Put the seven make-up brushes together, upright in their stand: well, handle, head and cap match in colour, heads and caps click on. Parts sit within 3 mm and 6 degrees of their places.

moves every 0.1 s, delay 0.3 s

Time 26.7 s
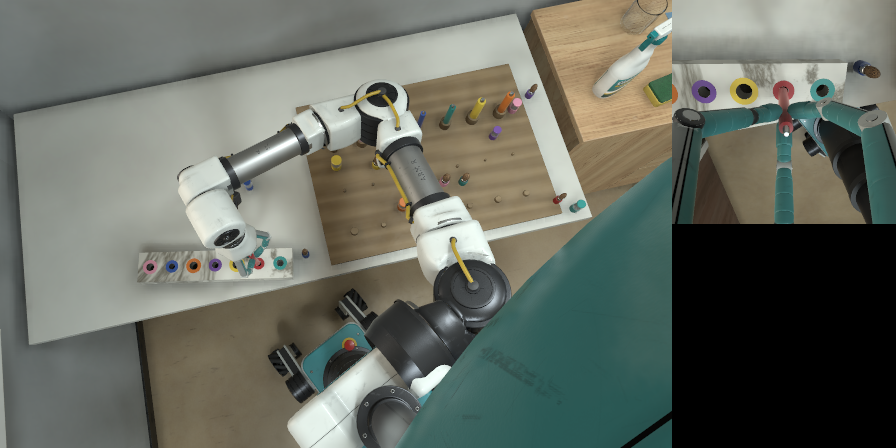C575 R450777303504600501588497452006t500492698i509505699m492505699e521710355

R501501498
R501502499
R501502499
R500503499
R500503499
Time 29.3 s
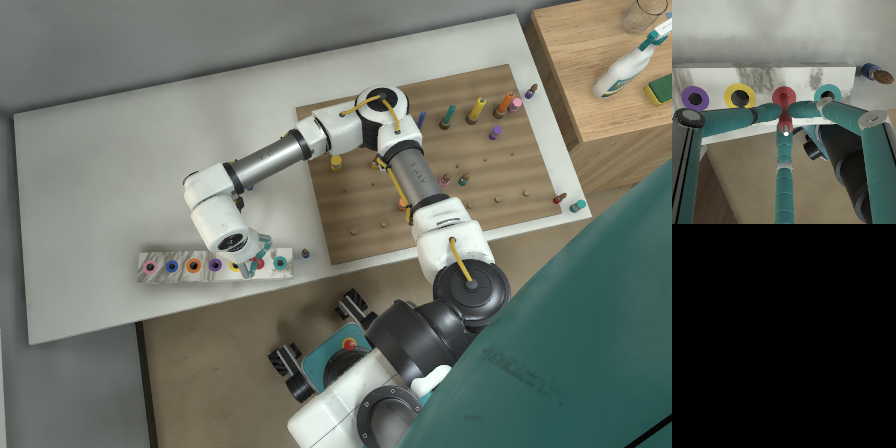C575 R450784303504600501588497452010t500490699i511507700m490506700e522714354

Rt500489500i509505500m490505500
Rt500489501i509505500m490505500
hold
Rt500497500
hold
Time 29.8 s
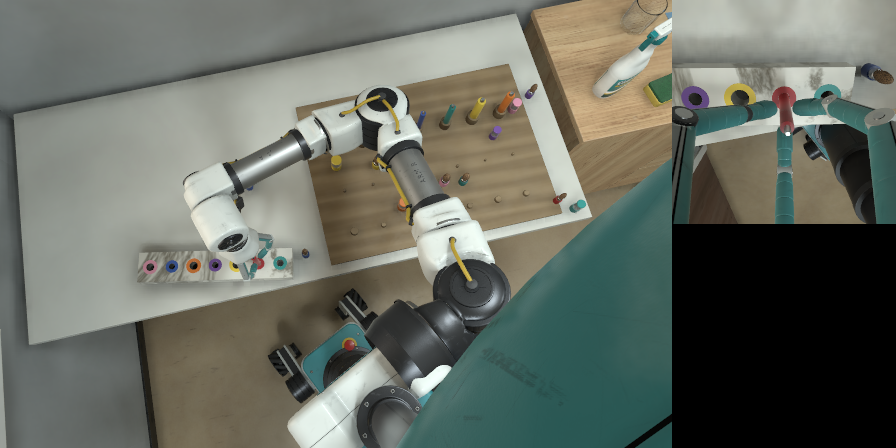C575 R450784303504600501588497452026t500481699i517510700m483510700e522714354

hold
R500497499
R500494499
R500490499
R499488499
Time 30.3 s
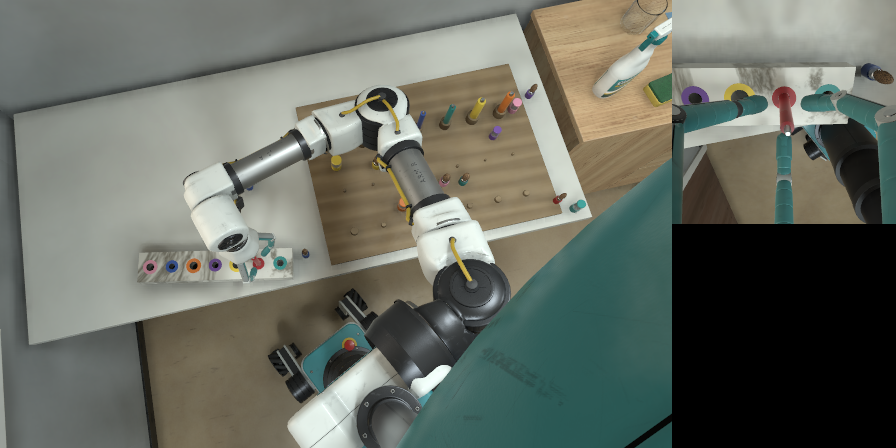C575 R450784303504600501588497452036t500476699i521512700m479512700e522714354

R499485498e500490503
R500483498
R500479498
R500479498
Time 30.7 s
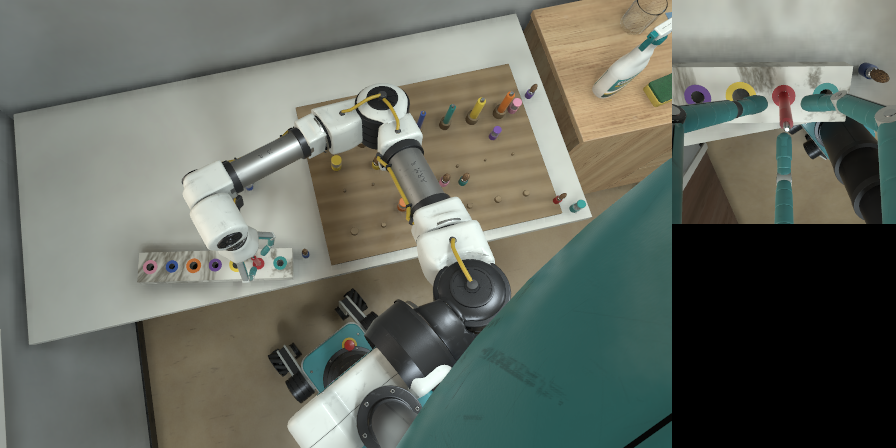C575 R450781303504600501588497452036t500476699i521512700m479512700e522712355

R500484498
hold
hold
hold
